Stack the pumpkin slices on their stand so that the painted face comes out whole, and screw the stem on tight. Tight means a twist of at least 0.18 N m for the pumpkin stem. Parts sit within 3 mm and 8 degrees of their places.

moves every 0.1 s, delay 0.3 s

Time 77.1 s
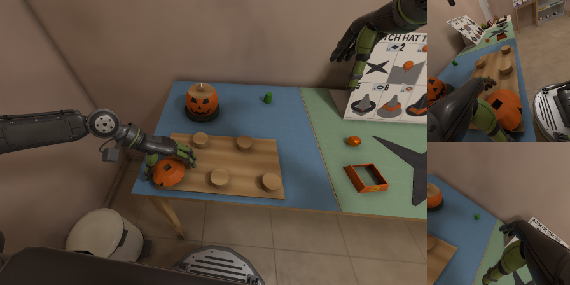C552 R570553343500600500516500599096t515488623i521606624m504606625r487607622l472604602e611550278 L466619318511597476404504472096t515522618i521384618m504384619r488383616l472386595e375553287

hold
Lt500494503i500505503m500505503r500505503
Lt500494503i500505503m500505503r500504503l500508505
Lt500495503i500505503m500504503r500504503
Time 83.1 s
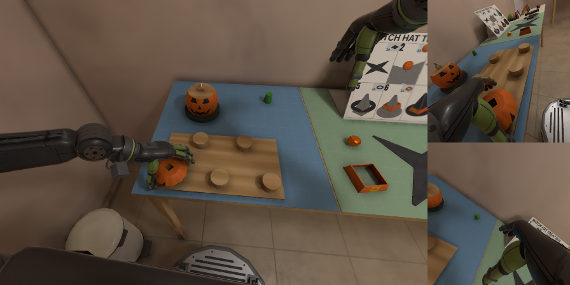C552 R570553343500600500516500599096t515488623i521606624m504606625r487607622l472604602e612550278 L467619316523596483420508440096t515521618i521385619m504385620r488384616l471387596e371553279

L501499499
hold
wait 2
L499500499500501500500
L498501499501501499500t500496503i500506503m500504503r500504503l501505503
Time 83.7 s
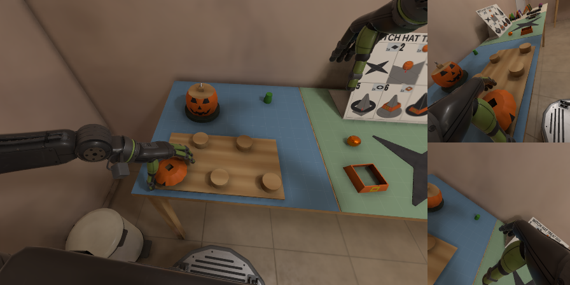C552 R570553343500600500516500599096t515488623i521606624m504606625r487607622l472604602e612550278 L467619316523596483421508439096t515521618i521385619m504385620r488384616l471387596e371553279

hold
L499500499500500500500t500496502i500505503m500505503r500505503l500504503
L500499499t500493503i500503502m500506503r500506503l500505504
Li500503502r500505503
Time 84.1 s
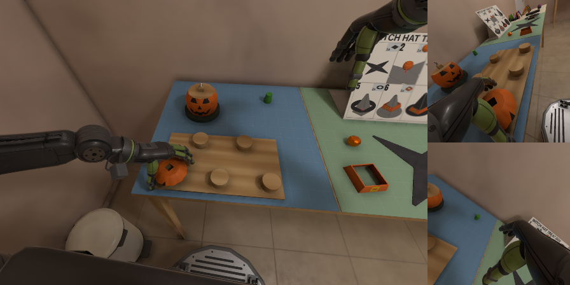C552 R570553343500600500516500599096t515488623i521606624m504606625r487607622l472604602e612550278 L467620316524596484420509440096t515519620i521389621m504387622r488387618l472391599e371553278

Li500505502m500505502r500505502l500505503
Lt500496502i500505502m500505501r500505501l500504502
Lm500505500r500505500
Lt500497501m500505500r500505500l500499500
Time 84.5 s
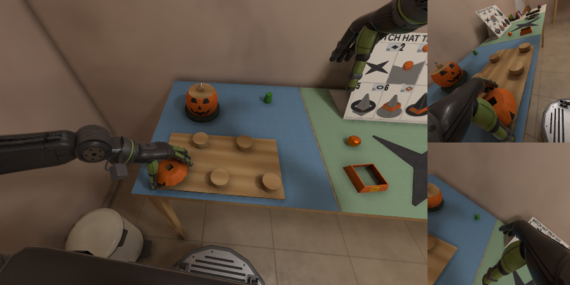C552 R570553343500600500516500599096t515488623i521606624m504606625r487607622l472604602e612550278 L466620316523596483420509440096t515513623i521393624m504393625r488393622l472396603e371553278

Lt500502500i500506501m500505500r500504500
Li500503501m500505500r500505500
Lm500505500r500505500l500501501
Lm500505500r500505500
Lm500505500r500505500
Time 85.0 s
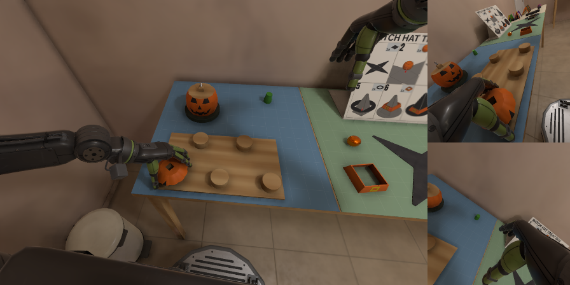C552 R570553343500600500516500599096t515488623i521606624m504606625r487607622l472604602e612550278 L466620316523596483420509440096t515514622i521398625m504402625r488402622l472397603e371553278

Lt500492503i500503501m499500500r500502500l500507503
Lt500487504i500505501m500500501
Lt499483504i500507501m500501500
Lt499487503i499508502m501504500r500501500
Li499509502m500506500r500503500l500498499
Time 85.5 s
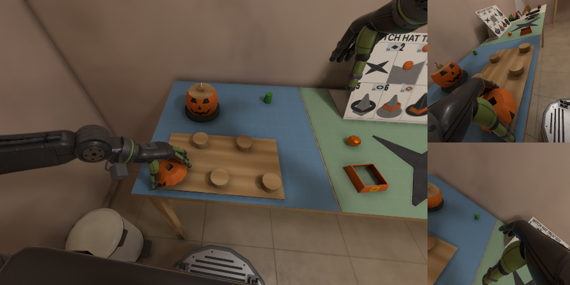C552 R570553343500600500516500599096t515488623i521606624m504606625r487607622l472604602e612550278 L466620316523596483420509440096t515512623i521398625m504405625r488406622l472404606e371553278

Lt499491502
Lm500504500r500503500
Lr500503500
hold
hold
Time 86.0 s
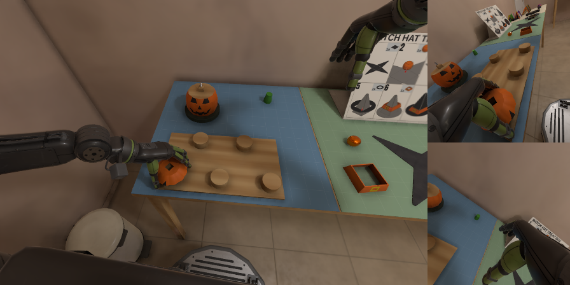C552 R570553343500600500516500599096t515488623i521606624m504606625r487607622l472604602e611550278 L466620316523596483420509440090t515508624i521400626m504406626r488408622l473409608e371553278

Lm501503500r500501500l499497499
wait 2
L499499499
L499498499t498489502
L500496499
L500494499
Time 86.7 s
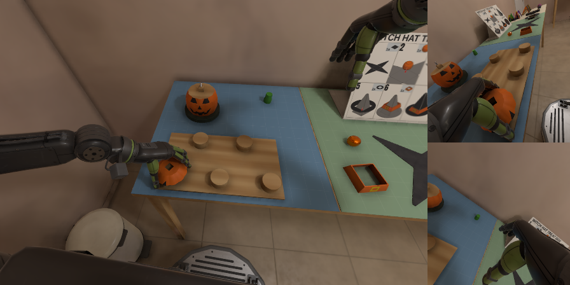C552 R570553343500600500516500599096t515488623i521606624m504606625r487607622l472604602e612550278 L466620316523596483420509440090t515508624i521400626m504406626r487408621l472407608e371553278

L500493500
L500494500
Lt501492502
L501497499
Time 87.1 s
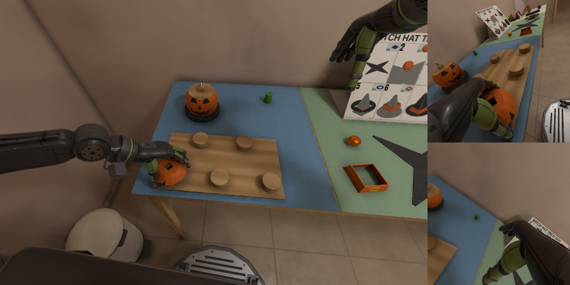C552 R570553343500600500516500599096t515488623i521606624m504606625r487607622l472604602e612550278 L466618316523596483420509440088t514507624i521400626m504406625r487408621l472407608e370553278

L501498499
hold
L500499499
L500496499
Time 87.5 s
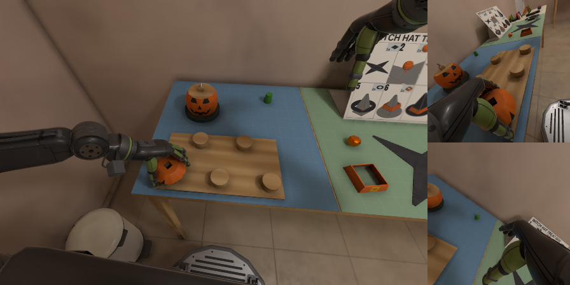C552 R570553343500600500516500599096t515488623i521606624m504606625r487607622l472604602e612550278 L466617316523596483420509440089t514508624i521401626m504406625r487408621l472407608e370553277

L500492499
L500486500
L501480502500499500500
L505475510500497500500e502491506
L508473519500495500500
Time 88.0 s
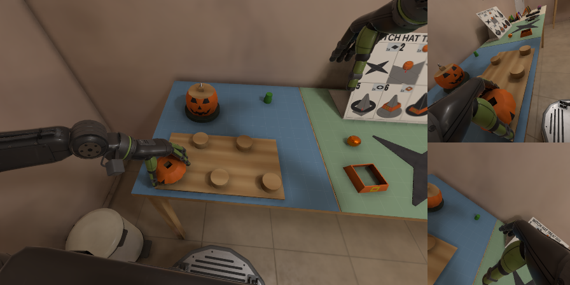C552 R570553343500600500516500599096t515488623i521606624m504606625r487607622l472604602e612550278 L466615316523596483420509440089t514508624i521401626m504406625r487409621l472407608e370552277

L509477529499493500500
L508482535499491499500
L508483537500491499500
L509483535500491500500
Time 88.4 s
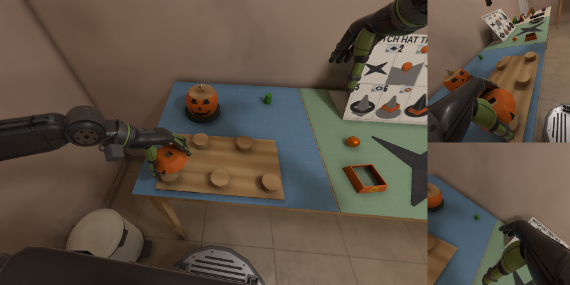C552 R570554343500600500516500599096t515488623i521606624m504606625r487607622l472604602e612551278 L468606322524596484424509436089t514508624i521401626m504406625r487409621l472407608e372550281

L511483534500490500500e515492523
L512483535500490499500e517490523
L512482535500490499500
L511483535500490500500
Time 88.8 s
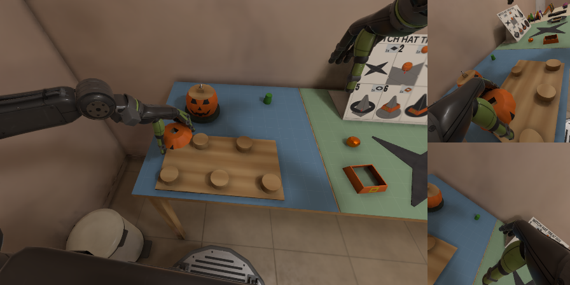C552 R570554343500600500516500599096t515488623i521606624m504606625r487607622l472604602e612551277 L473599338527595486433508426089t514508624i521401626m504406625r487409621l472407608e378548291

L510483535500491500500
L509485535500491499500
L510487537500491499500e521492519
L511491538500491500500
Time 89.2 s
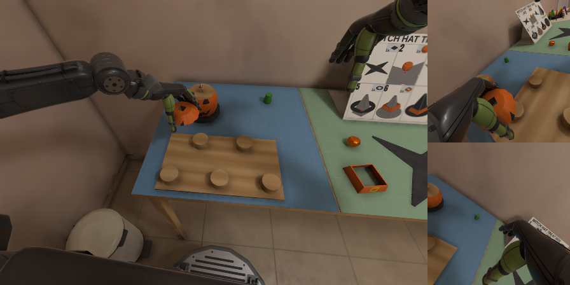C552 R570554343500600500516500599096t515488623i521606624m504606625r487607622l472604602e612551277 L478591356530595490446508416089t514508624i521401626m504406625r487409621l472407608e386544300

L511494538500491500500t501490502i498507501m500503500r501500501
L511496537500491500500
L511499535500492500500
L511501532501493500500m500502500r500502500
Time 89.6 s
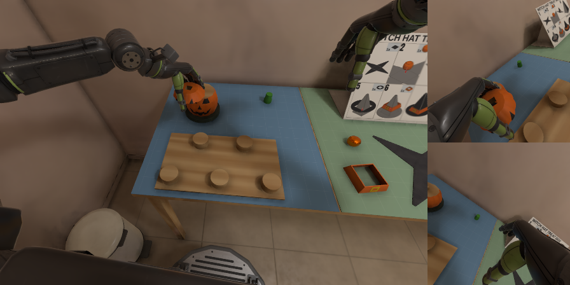C552 R570553343500600500516500599096t515488623i521606624m504606625r487607622l472604602e612550278 L483587370531595492457507410089t514508624i521401626m504406625r487409621l472407608e396541308

L508502527501494499500e522500513
L506501521501495499500
L504499514501497500500
L503499508
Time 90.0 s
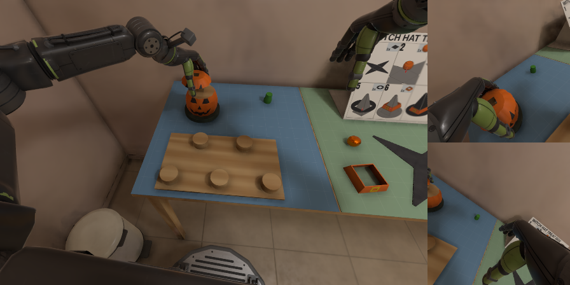C552 R570553343500600500516500599096t515488623i521606624m504606625r487607622l472604602e611550277 L488587385532595496467507406088t515507625i520401626m504407625r488408622l472407608e407541315

L501498503500499500500
hold
hold
L499501500
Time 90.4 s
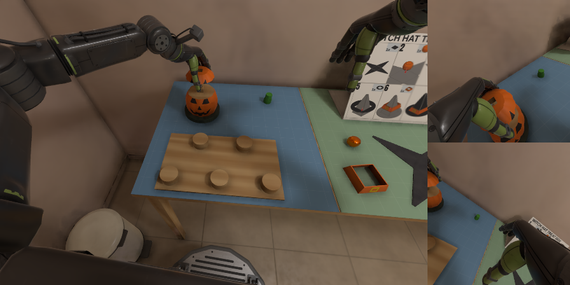C552 R570554343500600500516500599096t515488623i521606624m504606625r487607622l472604602e612550277 L490588391533594497471507405088t515507625i520401626m504407625r488409622l472407608e410541317

L500505500t499491502i501507501
L500511500500501499500
L500515501
L499517501
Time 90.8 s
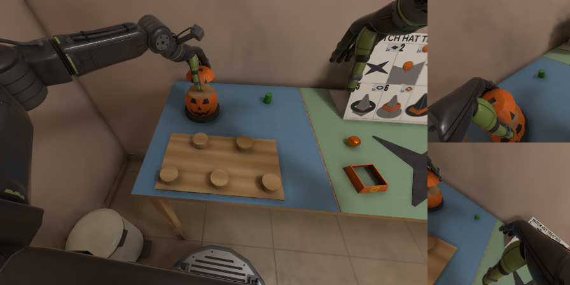C552 R570554343500600500516500599096t515488623i521606624m504606625r487607622l472604602e612550277 L489588392533594497471507405088t515507625i520401626m504407625r488409622l472407608e411542317

L500517499500501499500
L499513498
L499507499
hold
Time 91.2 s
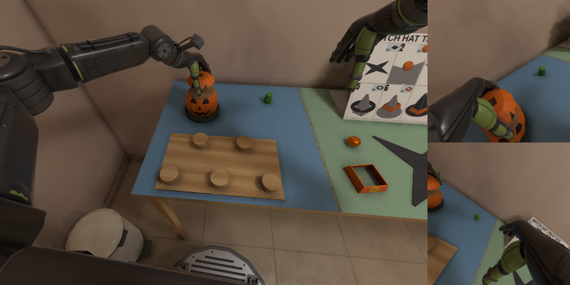C552 R570554343500600500516500599096t515488623i521606624m504606625r487607622l472604602e612550277 L490595392534594496470507405088t515507624i521402626m504407625r488409622l472407608e411546317

hold
hold
L500501498t500491502i499505501
L501502498t500494501i499503501m500501500r500501500
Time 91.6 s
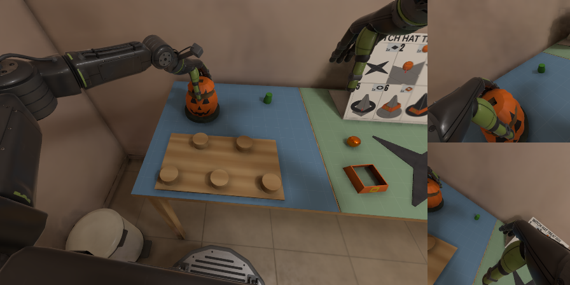C552 R570554343500600500516500599096t515488623i521606624m504606625r487607622l472604602e612550277 L489599392534594496469507405088t515507624i521402626m504407625r488409622l472407608e411548317

L500503499t500498500i500501500r500501500
L500503499t500501500i500499500m500499500r500499500
Lt500503499i500498500m500497500r500496500l500497499
L500500499t500505499i500496500m500494500r500495500l500495498
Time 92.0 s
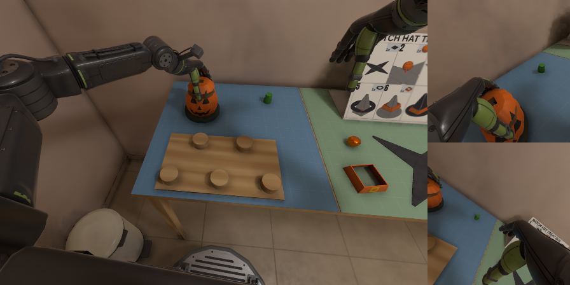C552 R570554343500600500516500599096t515488623i521606624m504606625r487607622l472604602e612550277 L490599392534594497470508405088t515507624i521401626m504407625r488409622l472407608e411548317

L500494499t500514493i500487495m500480496r500482497l500483490
L500485498500500501500t500506498i500496499m500490500r499483499l500492496e501490500
L500471490500500504500t500499501i500498500m500494500r499488499l500494497e499480498
L500463480500500507500t500486505i500507503m500505502r500508501l500506503e497473496
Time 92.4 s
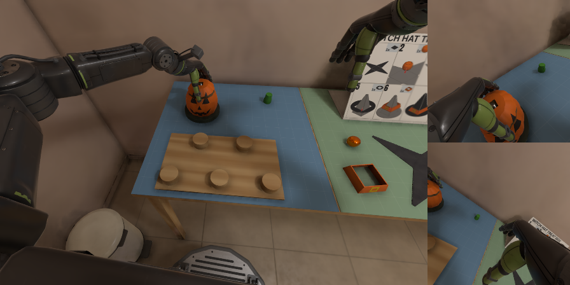C552 R570554343500600500516500599096t515488623i521606624m504606625r487607622l472604602e612550277 L490599392534594496469507405096t515515622i521395624m504399625r488401621l472400605e411548317

L502470469501500512500t500484503i500513502m500512501r500515501l500509505
L504480463502499516500i500512501m500512500r500511501l500510505
L505491463502499517500t500495500i500511500m500511500r500513500l500512504
L505495467501500515500t500489500i500510500m500512500r500513500l500511502
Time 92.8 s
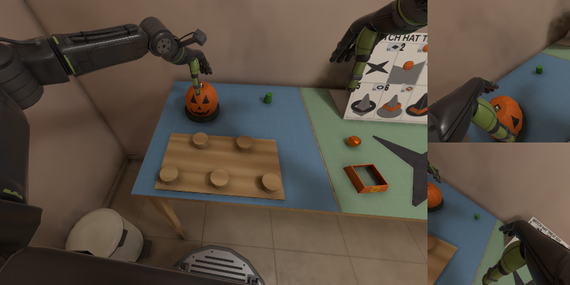C552 R570553343500600500516500599096t515488623i521606624m504606625r487607622l472604602e612550277 L490587385524597497469505405094t515507624i521399626m504397626r488399621l473402606e409537315

L503498476500500511500t500488500i500511500m500512500r500512500l500507501
L502498485500500507500t500489500i500510500m500512500l500504500
L500499492500500504500t500492500i500503500m500505500r500505500l500503500
Lt500497500i500503500m500504500r500504500
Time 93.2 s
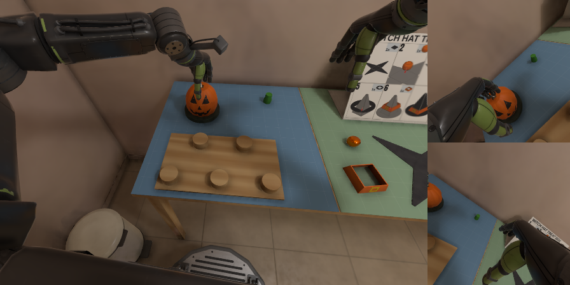C552 R570554343500600500516500599096t515488623i521606624m504606625r487607622l472604602e611550278 L490584372503600500470501405065t515494625i521414626m504413625r488414621l473415609e411529315

Lt500497500
L500499499t500498500i500503500
Li500501500
hold
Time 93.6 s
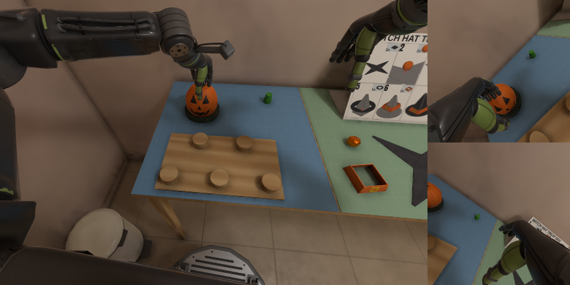C552 R570554343500600500516500599096t515488623i521606624m504606625r487607622l472604602e611550277 L490584370500600500470500405051t515487624i521420626m504420625r488420621l473418609e412528315

B500499496
B501496485
B502492469
B503489454
B503486443
B503483435
